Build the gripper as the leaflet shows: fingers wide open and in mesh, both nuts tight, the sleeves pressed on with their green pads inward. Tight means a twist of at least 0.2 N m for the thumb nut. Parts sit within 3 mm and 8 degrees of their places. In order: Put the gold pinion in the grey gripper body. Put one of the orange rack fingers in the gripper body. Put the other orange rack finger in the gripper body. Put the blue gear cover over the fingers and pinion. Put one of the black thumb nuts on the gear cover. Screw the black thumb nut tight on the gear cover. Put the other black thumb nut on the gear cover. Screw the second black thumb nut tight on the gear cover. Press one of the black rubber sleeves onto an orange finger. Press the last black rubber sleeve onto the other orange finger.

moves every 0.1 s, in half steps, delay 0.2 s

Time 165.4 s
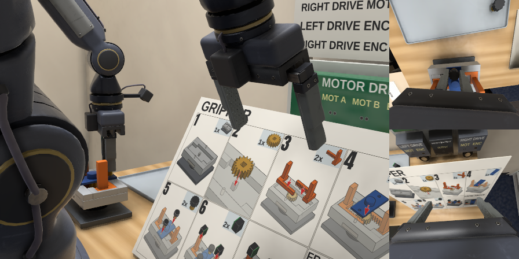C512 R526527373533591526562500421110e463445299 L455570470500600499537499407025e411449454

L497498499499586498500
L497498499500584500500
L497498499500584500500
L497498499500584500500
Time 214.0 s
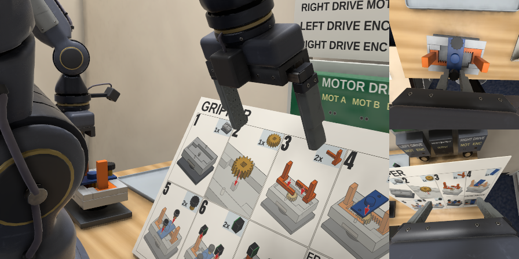C512 R526527373533591526562500421110e463445299 L441569459499600500556500417024e401444447

L500498500
hold
hold
hold
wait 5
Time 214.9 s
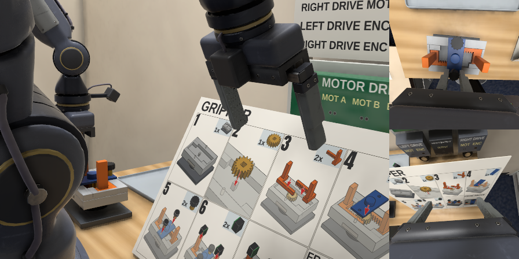C512 R525527373533591526562500421110e463445299 L440569459499600500556500417024e402444447

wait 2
L500500500
hold
L500502500
L500504500
L500504500501504497500
L500502500501516497500
L500502500500528500500
L500502500500540500500
L500502500500550500500
L500502500500564500500
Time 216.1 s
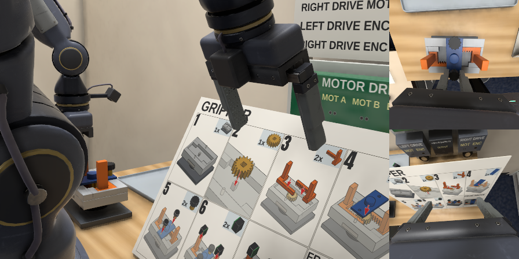C512 R525527373533591526562500421110e463445299 L441569459500600500547500412024e401444447

L500502500500576500500
L500502500500578500500
L500502500500580500500
L500502500500582500500
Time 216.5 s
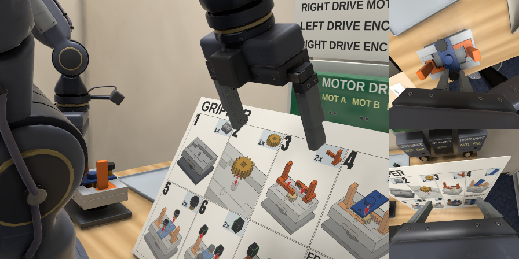C512 R525527373533591526562500421110e463445299 L441569459500600500507500400024e400445448

L500502500500580500500
L498502501500580500500
L498504501500580500500
L498502501500580500500
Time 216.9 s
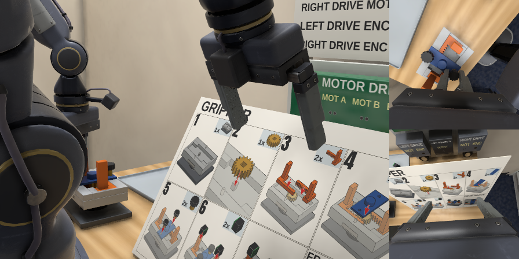C512 R525527373533591526562500421110e463445299 L441569459500600500454500411024e399445450

L499502503500580500500
L499502503500582500500
L499502503500582500500
L499504503500580500500
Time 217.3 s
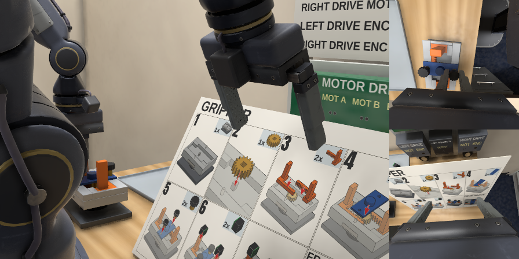C512 R525527373533591526562500421110e463445299 L440569459500600500414500449024e397446451

L499502503500580500500
L500502504500580500500
L501502504500576500500
L501502504500570500500
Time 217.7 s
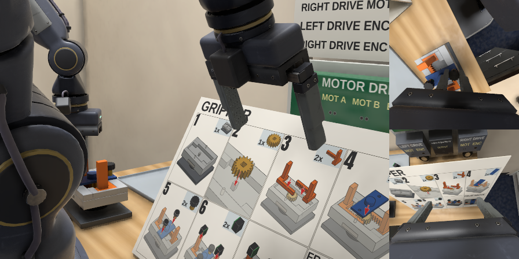C512 R525527373533591526562500421110e463445299 L440569459500600500400500496024e396447452

L501502504502556499500
L501502504502542499500
L501502504502528499500
hold
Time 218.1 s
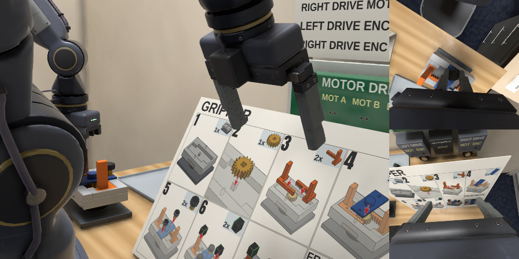C512 R525527373533591526562500421110e463445299 L440569459500600500412500548024e395447453

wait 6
L501502502
L501500502
L498498501
L498496501
hold
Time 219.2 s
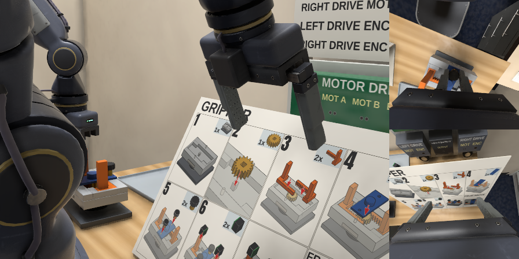C512 R525527373533591526562500421110e463445299 L440569459500600500419500558024e394447453

hold
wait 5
L501498502500500500515
L501498502500500500510
hold
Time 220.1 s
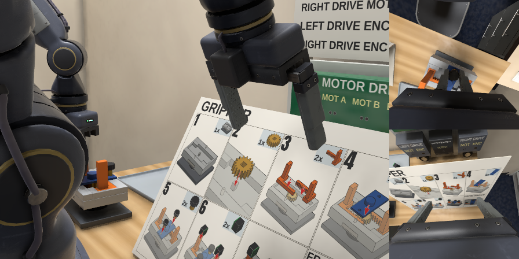C512 R526527373533591526562500421110e463445299 L440569459500600500419500558024e394447453

hold
hold
hold
hold
L497500499500502500505
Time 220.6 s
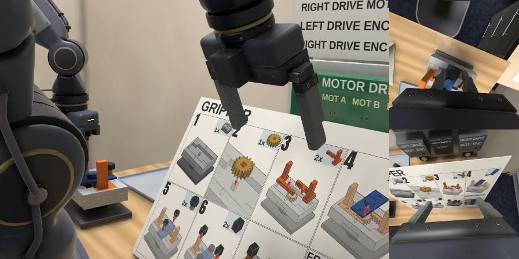C512 R526527373533591526562500421110e463445299 L440569459500600500419500558039e394447453

hold
hold
hold
L499500498500484500500
L499500498500464500500
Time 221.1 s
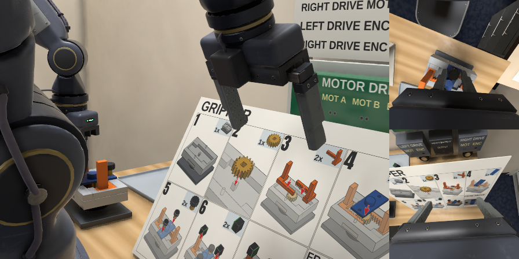C512 R526527373533591526562500421110e463445299 L440569459500600500419500559034e394447453

L499500498500442500500
L500500500502422499500
L500500500502406499500
L500500500500396500500
